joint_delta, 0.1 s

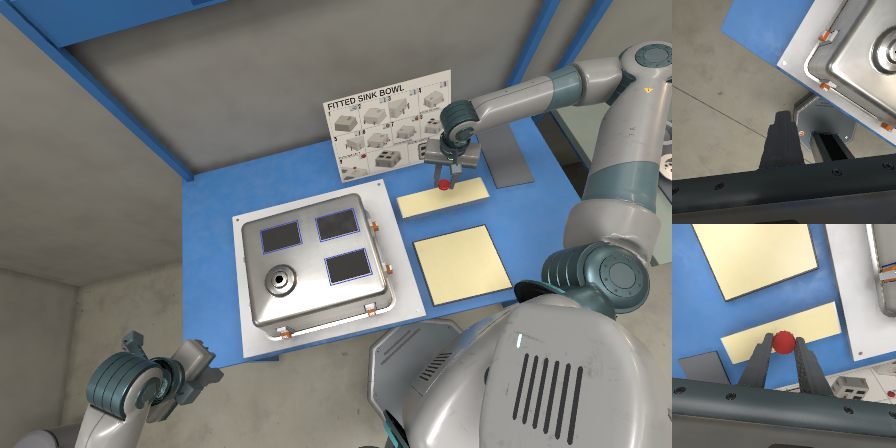R joints 102 69 -110 129 90 -83 -66, 436 -361 172, -5 -2 -100, 81 58 -5, 32. L joints 94 78 -73 132 104 -104 70, 400 400 309, 0 0 -100, 24 -97 0, 0. Torso joints 814. Base. Camera 199 104 1018, 38 -15 -91, -63 -77 -13

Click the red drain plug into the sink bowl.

R503384528505536508470490 L499501500500499502499500 B500500500
